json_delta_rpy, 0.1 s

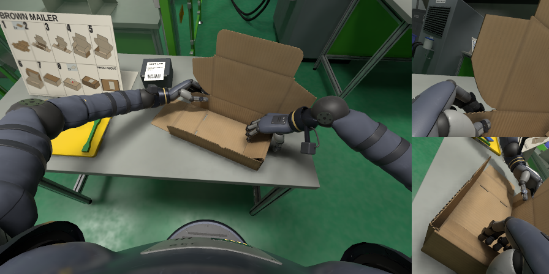R 432 -165 847, -2 -2 -100, 38 93 -2, 73, tips 15 4 125, 21 91 125, 4 93 125, -13 88 121, -28 90 109. L 603 37 863, -22 -89 -40, -87 36 -33, 0, tips 19 -45 122, 20 -58 124, 7 -53 125, -12 -47 119, -27 -53 110. Camera 117 4 1375, 53 3 -85, 6 -100 0

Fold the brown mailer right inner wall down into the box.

{"right": {"grip": 0.72, "thumb": {"thumb_x": 0.0, "thumb_y": 1.2, "thumb_z": 0.0}, "ring": {"ring_x": 0.0, "ring_y": -1.1, "ring_z": 0.0}}}
